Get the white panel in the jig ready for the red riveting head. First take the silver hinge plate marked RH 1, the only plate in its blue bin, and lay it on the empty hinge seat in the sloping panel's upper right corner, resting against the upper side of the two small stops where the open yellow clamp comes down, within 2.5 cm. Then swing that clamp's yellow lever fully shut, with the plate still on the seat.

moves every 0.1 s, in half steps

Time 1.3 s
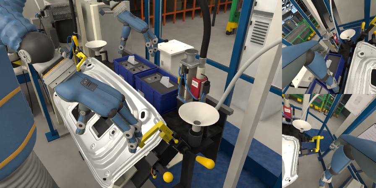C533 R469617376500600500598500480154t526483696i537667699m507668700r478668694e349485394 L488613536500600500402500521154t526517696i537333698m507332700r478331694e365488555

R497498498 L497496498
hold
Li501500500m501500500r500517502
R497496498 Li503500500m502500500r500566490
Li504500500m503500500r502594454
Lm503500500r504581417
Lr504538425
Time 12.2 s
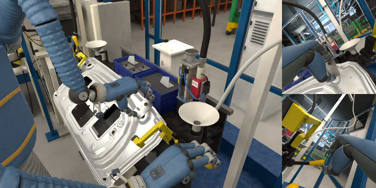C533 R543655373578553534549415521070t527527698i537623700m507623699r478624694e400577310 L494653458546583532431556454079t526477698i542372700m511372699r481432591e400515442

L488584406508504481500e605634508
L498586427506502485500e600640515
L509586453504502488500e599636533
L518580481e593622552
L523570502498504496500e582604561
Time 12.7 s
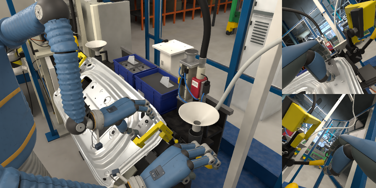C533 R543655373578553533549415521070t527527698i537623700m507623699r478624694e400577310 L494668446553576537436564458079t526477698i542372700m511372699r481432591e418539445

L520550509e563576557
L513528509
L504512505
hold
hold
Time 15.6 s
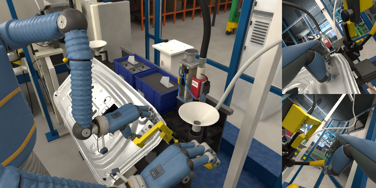C533 R543655374578553534549415521070t527527698i537623700m507623699r478624694e400577310 L498678448554577535437564456079t525477698i541373700m511372699r481432591e429552457

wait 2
L498498503
L496502502
L494504501
L494506501
hold
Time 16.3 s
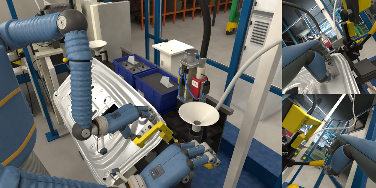C533 R543654374578553534549415521070t527527698i537623700m507623699r478624694e400577310 L498679448554577535437564456079t525477698i542372700m511371699r481432591e429553457

hold
hold
hold
L498496503
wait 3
L499498502t502491500i499504500m500504500
Lt500499500i500501500m500501500
Lt500501500i500499500m500499500
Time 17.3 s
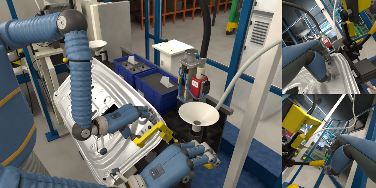C533 R543654374578553534549415521070t527527698i537623700m507623699r478624694e400577310 L498679448554577535437564456080t525478698i541372700m511371700r481432591e429553456

Lt500503500i500497500m500497500
Lt500504500i500496500m500496500
hold
Lm500499500
Lt500502500i500498500m500501500
Lt500502500i500498500
Li500497500
Lt501502500
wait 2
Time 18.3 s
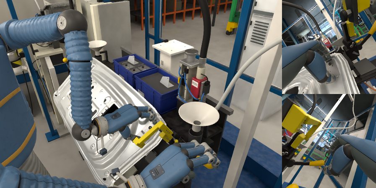C533 R543654374578553534549415521070t527527698i537623700m507623699r478624694e400577310 L498679448554577535437564456088t526482698i541369700m511368700r481432591e429553456

hold
L496494502i501497500
L485476497
L474454489
L459428485499500502500i499500500r500501502
R497496505 L451412490498500503500i500502500r500502508
R507504515 L452400520495500511500t500499500r501504510
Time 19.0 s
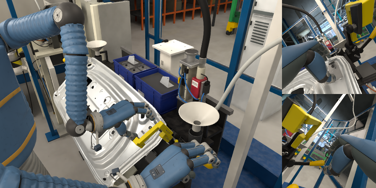C533 R543654374578553534549415521070t527527698i537623700m507623699r478624694e400577310 L493670446554577534437564456089t526483698i542367700m511368700r481433593e426545457

R516516529 L461394555489500519500i500502500r501503510
R529528542 L471394590484500526500r500501508
R535534552 L476396610482500529500
R537536548 L477398619482500532500r500499503
R536532543 L476398620482500532500t501500500e449384709
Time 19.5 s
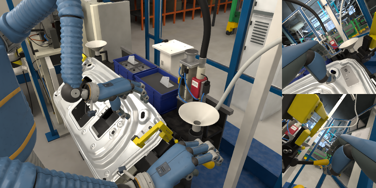C533 R548660381577553534549415521070t527527698i537623700m507623699r478624694e404584318 L486651461542587526428549451088t526482698i542368700m511368700r481435605e421517483

R534528532 L477400619482500532500r500500501e434400713
R531522525 L476406613484500530500e425422709
R531520519 L480420594487500525500
R526518516 L482438570489500519500
R516512509 L488462541
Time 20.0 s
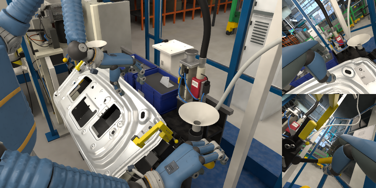C533 R555665386577553534549416521070t527527698i537623700m507623699r478624694e406593328 L481635480525595516420530448088t527482698i542368700m511368700r481435606e405500522

hold
R500500497 L498490503
R498496496
hold
hold
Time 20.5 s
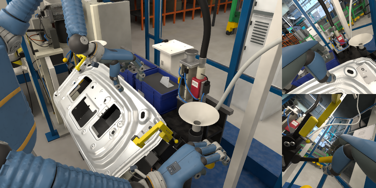C533 R557667387578553534549415521070t527527698i537623700m507623699r478624694e407595330 L481632483522597514419526447088t527482698i542368700m511368700r481435606e403498527

hold
L496496499
L495494497
hold
hold
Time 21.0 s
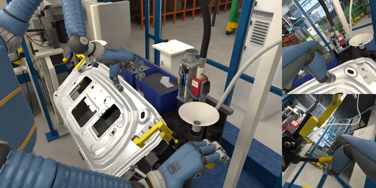C533 R557667387578553534549415521070t527527698i537623700m507623699r478624694e407595330 L480632484522596514419526447088t527482698i542368700m511368700r481435606e402498526

hold
hold
Rt500505500i500495500m500495500r500495500
hold
Rt500505500i500495500r500495500
Rt500504500i500495500m500495500r500495500
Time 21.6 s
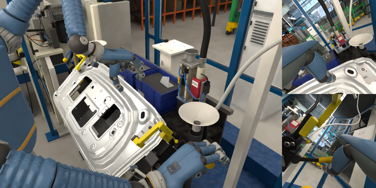C533 R557667387578553534549415521060t527532698i537618700m507618699r478619694e407595330 L480632483522596514419526447088t527482698i542368700m511368700r481435606e402498526

Rt500504500i500495500r500495500
Rt500504500i500495500m500495500r500495500
Rt500504500i500495500m500495500r500495500
Rt499504500i500495500r500495500
Rt499504500i500495500m500495500r500495500
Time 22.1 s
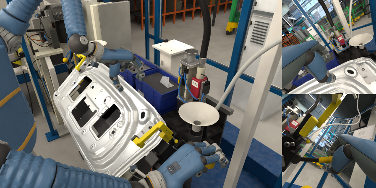C533 R557667387578553534549415521047t527538698i537609700m507611699r478610694e407595330 L480632483522596514419526447088t527482698i542368700m511368700r481435606e402498526

Rt500505500i500495500m500496500r500495500
Rt500505500i500495500m500496500r500495500
Rt500505500i500495500m500496500r500495500
Rt500505500i500495500m500496500r500495500
Rt500505500i500495500m500496500r500495500
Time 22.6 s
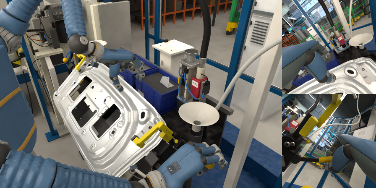C533 R557667387578553534549415521033t526544698i537602700m507604699r478603694e407595330 L480632483522596514419526447088t527482698i542368700m511368700r481435606e402498526

Rt500500499i500495500m500496500r500495500
Ri500495500m500496500r500495500
Rt500499500i500495500m500496500r500495500
Ri500494500m500495500r500495500
Ri500494500m500501500r500495500
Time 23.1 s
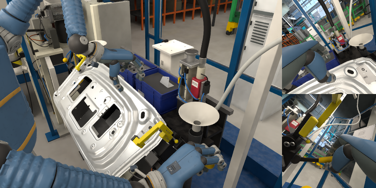C533 R557667387578553534549415521028t526543698i537594700m507599700r478595694e407595330 L480632483522596514419526447088t527482698i542368700m511368700r481435606e402498526

Ri500494500m500501500r500495500
Ri500494500r500495500
Rt501509498i500497498m500497499r500497500
Rt502521495i500491496m500494498
Rt503531491i500486494m500491497
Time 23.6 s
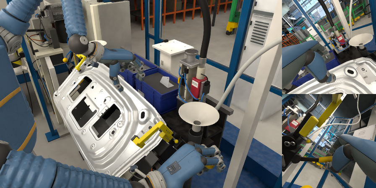C533 R557667387578553534549415521022t526547698i537590699m507599699r478590694e407595330 L480632483522596514419526447088t527482698i542368700m511368700r481435606e402498526

R493492500498500499500t503531491i499483494m500491497
R490482500493502495500i499482493m500490496
R486470502489502492500i499481493r500499500
R483462507484502488500t505527492i499481493
R479454512482500484500
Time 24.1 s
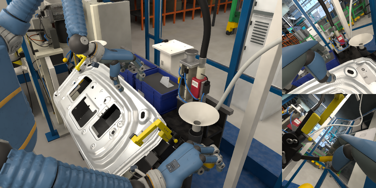C533 R557667387580553529547416526017t525550697i537589699m506597699r478589694e407594330 L481632483522596514419526447088t527482698i542368700m511368700r481435606e402498527

R477448515478500482500t504529491i499483494m501492497
R476450517478500482500
R478454517477500484500
R480462515479500485500
R482468512479500485500 L500498497
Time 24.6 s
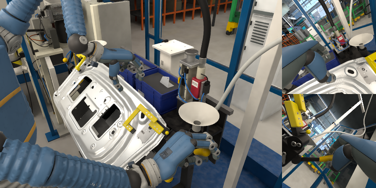C533 R554659392585548521537416540014t524554696i539591700m507597700r478589694e407586329 L480632484522596514419526447088t527482698i542368700m511368700r481435606e402498527

R482470512479500485500t506524492i498480492m501491496
R481470513479500485500
R480470515479500485500e503492510
R477470515479500485500e504496508
R477470515479498485500
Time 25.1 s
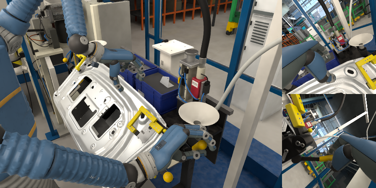C533 R552654396590542514529420552013t524554696i539590700m507597699r478589694e408582330 L480632483522596514419526447088t527482698i542368700m511368700r481435606e402498526

R476472517479498485500
R474472519479498485500 L497496498
R473472520479500485500
R473474520479500485500
R472474522479500485500
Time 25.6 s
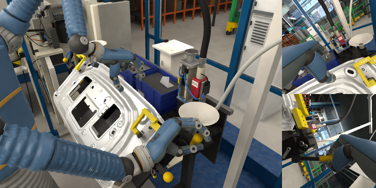C533 R549651399593536509522426563013t525554696i539590700m507596699r478589694e408577331 L481632483522596514419526447088t527482698i542368700m511368700r481435606e402498526

R471476524479498485500
R471476524482498487500t507523492i497480492
R471476524486498488500
R468474528491498491500t505525492i498482493m500493497
R463470535
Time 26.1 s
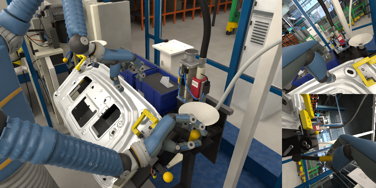C533 R547649403596529504517433572014t524553697i537590700m507596700r478589694e409574334 L481632483522596514419526447088t527482698i542368700m511368700r481435606e402498526

R458466542
R455464546 L493494500
R455466546 L490494503
hold
R461474534
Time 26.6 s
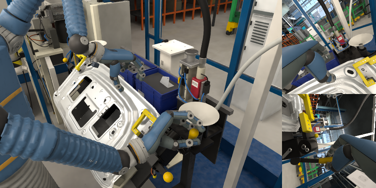C533 R546647406596528505516433573020t522544699i537585698m507595699r478589694e409572335 L481632483522596514419526447088t527482698i542368700m511368700r481435606e402498527

hold
hold
hold
R469480522t504519496i499494498m500497499
R475484511t500501500i500501500m500500501 L497496498
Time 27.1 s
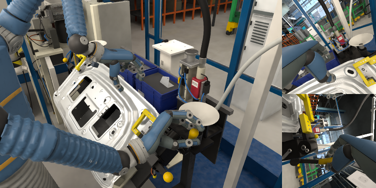C533 R545647406596527506514433573024t520539699i537584698m507594699r478589694e409572335 L480632483522596514419526447088t527482698i542368700m511368700r481435606e401498527

R480488503500502500500t501500500i500502500m500502500r500502500
R493496493t503502499i501504500m500503499r500503500
R508506486t503504499i500505500m500504499r500505500
R510508483499502502500t505503499i500513501m500508500r500512500 L503500495
R491502481t506496498i500523501m500517500r500520500e500514490 L503498495
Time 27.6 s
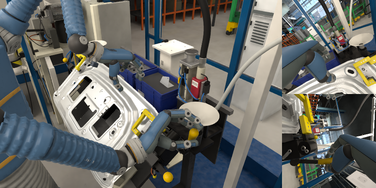C533 R544647406596527505515433573036t522537699i537594699m507602699r478598694e409572335 L480632484522596514419526447088t527482698i542368700m511368700r481435606e402498526

R466490483t506488498i500523501m501521500r500525500 L501496496
R437478485t503492499i500521501m500516500
R422472486t501497501r500511500
R415468479t500502501 L493496500
R414468469i500503500 L494496501
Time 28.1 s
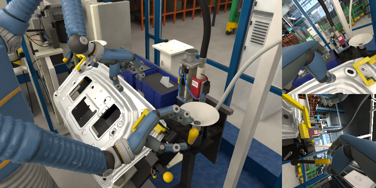C533 R532643402596527505515434573065t526529698i537619700m507621699r478621694e406565327 L480632483522596514419526447088t527482698i542368700m511368700r481435606e403498526

R426470462
R441474463m500499500
R463482476
R480488486
hold
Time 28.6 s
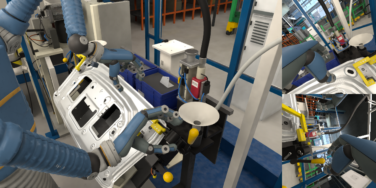C533 R523640397596527505515434573065t526529698i537620700m507620699r478621694e402558320 L480632483522596514419526447088t527482698i542368700m511368700r481435606e403498526

hold
hold
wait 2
R497496498
R496496495
R496496492
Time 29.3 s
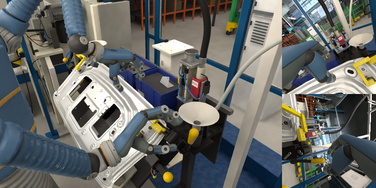C533 R523640396596527505515434573065t526529698i537620700m507620699r478621694e402558320 L480632483522596514419526447088t527482698i542368700m511368700r481435606e403498526

hold
hold
hold
hold
hold
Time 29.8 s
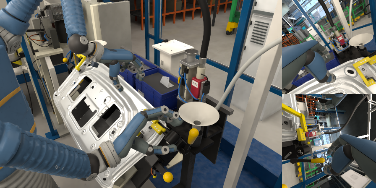C533 R523640396596527505515434573065t526529698i537620700m507620699r478621694e402557319 L480632483522596514419526447088t527482698i542368700m511368700r481435606e403498526

hold
hold
hold
hold
